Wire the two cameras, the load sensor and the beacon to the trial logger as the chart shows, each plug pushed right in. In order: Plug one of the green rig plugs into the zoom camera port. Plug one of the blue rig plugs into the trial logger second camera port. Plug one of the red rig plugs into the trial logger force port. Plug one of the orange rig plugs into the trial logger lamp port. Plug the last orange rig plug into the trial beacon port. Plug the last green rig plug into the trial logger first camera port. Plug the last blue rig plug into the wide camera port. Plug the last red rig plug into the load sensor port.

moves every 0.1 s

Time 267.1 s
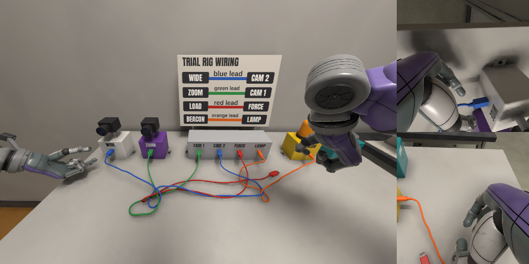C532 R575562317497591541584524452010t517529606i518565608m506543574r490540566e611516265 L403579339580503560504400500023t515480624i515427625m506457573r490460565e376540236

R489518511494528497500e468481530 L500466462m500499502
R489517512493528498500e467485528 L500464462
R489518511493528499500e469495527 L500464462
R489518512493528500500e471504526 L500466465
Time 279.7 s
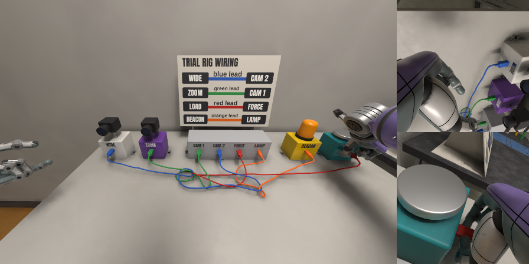C531 R649589349501598520600500495003t514534606i518559608m506545563r490543556e612528267 L403554312581503559504400500026t515481624i515424625m506456574r490460566e376523209

hold
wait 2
R495498510
hold
hold
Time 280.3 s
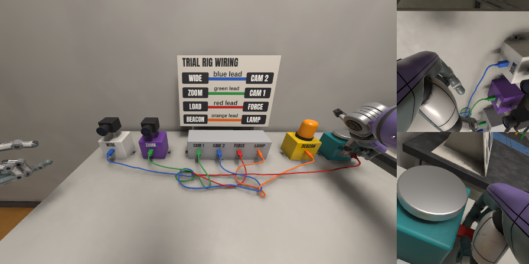C531 R649589349501598520600500495003t513534606i518559608m506545563r490543556e612528267 L403554312581503559504400500026t515481624i515424625m506456574r490460566e376523209

R495498511
hold
R495497510
R495496508
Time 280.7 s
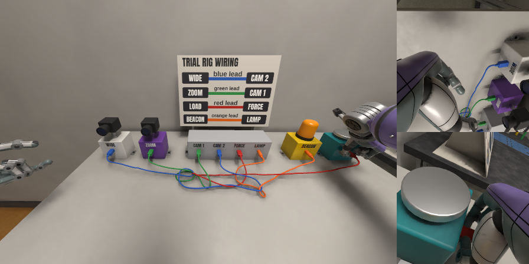C531 R649588350501598520600500495003t514534606i518559608m506545563r490543556e611528268 L403554312581503559504400500026t515481624i515424625m506456574r490460566e376523209

R494497508
R494499508
R495500508
R496501508
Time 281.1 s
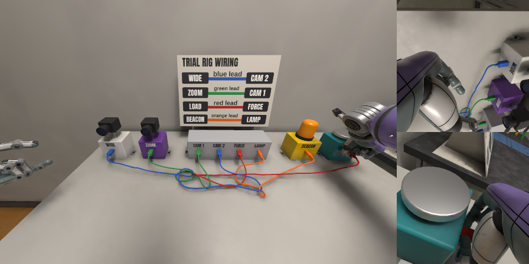C531 R649589350501598520600500495003t514534606i518560608m506545563r490543556e611528268 L403554312581503559504400500026t515481624i515424625m506456574r490460566e376523209

R497500508
R498499508
R497498508
R496498508
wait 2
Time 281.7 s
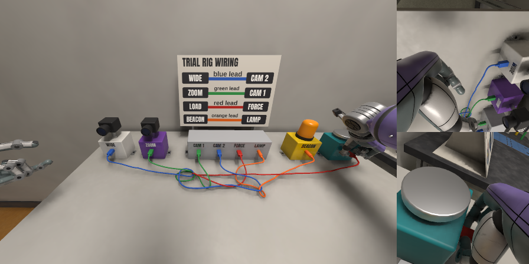C531 R649589350501598520600500495004t514534606i518559608m506545563r490543556e611528268 L403554312581503559504400500026t515481624i515424625m506456574r490460566e376523209

R498499501
R499500497t505516491i504484490
R500500497t501506497i501494497
R499500499t498500500i500500501
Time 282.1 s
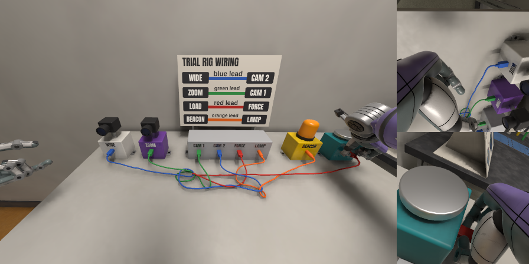C532 R649588349501598521600500496004t516533606i518560608m506545563r490543556e613528266 L403554312581503559504400500026t515481624i515424625m506456574r490460566e376523208

R499500500t498499500i500501500
R500500500t499498500i500501500
R500499499t499497500i500501499
R500496497t499494500i499506499m500499502r500499502
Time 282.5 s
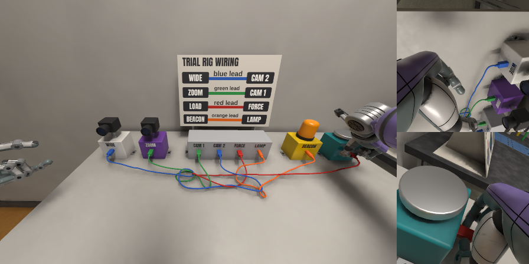C532 R649588348501598520600500496009t514530606i518563609m506545563r490543556e613527266 L403554312581503559503400500026t515481624i515424625m506456574r490460566e376523208

R500490494t501490501i499510499m500499505r500499505
R500485492t502494501i499508499m500500506r500499505
R500479489t503498500i500503500m500500506r500499505
R500476485t502498499i500502500m500500506r500499505
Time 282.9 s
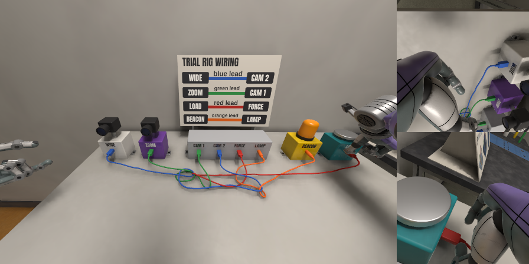C532 R649581345501598521600500496019t516523607i517571608m506544570r490541562e615525261 L403554312581503559503400500026t515481624i515424625m506456574r490460566e376523208

R500474478t500493500i499507500m500499505r500499504
R500472470t498487507i498512507r500499503
R500470465t498488510i498512511
R500468462i499507508e515508465
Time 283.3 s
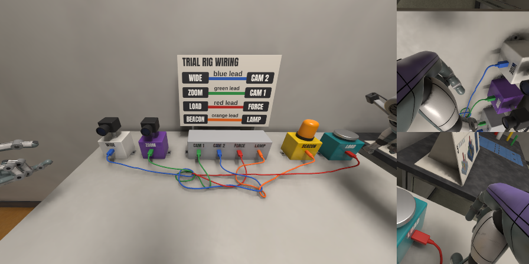C532 R649569332501598521600500496039t514510615i515585617m506543574r490540566e621524249 L403554312581503559503400500026t515481624i515424625m506456574r490460566e376523209

R500467461e513512466
R500467462e510511470
R500470465t501499501e507508475
R500476470e505507480
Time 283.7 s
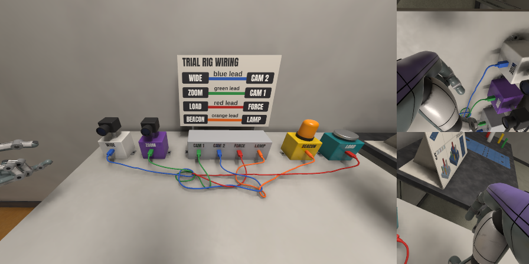C531 R649556317501598521600500496041t515508617i515585618m506543574r490540566e626528235 L403554312581503559503400500026t515481624i515424625m506456574r490460566e376523209

R500481478e503505487
R500486484
R500493492
hold
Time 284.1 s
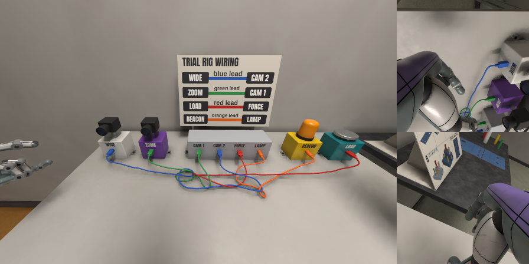C532 R649551311501598521600500496042t515508618i515585618m506543574r490540566e627530231 L403554312581503559503400500026t515481624i515424625m506456574r490460566e376523209

hold
hold
hold
hold
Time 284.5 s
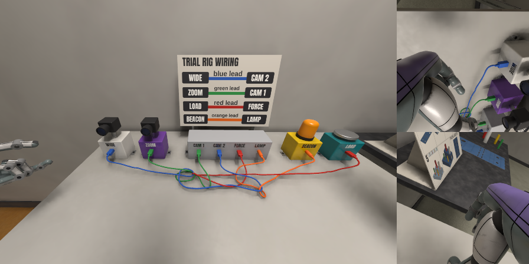C532 R649551311501598520600500496042t515508618i515585618m506543574r490540566e627530231 L403554312581503559503400500026t515481624i515424625m506456574r490460566e376523208

hold
hold
hold
hold
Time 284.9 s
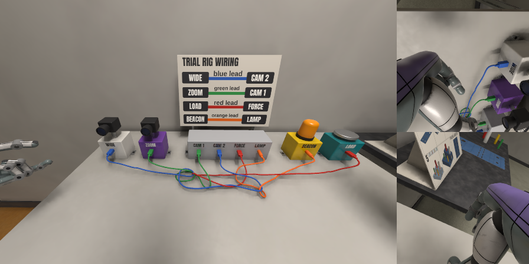C532 R649551311501598520600500496042t515508618i515585618m506543574r490540566e627530231 L403554312581503559503400500026t515481624i515424625m506456574r490460566e376523208

done
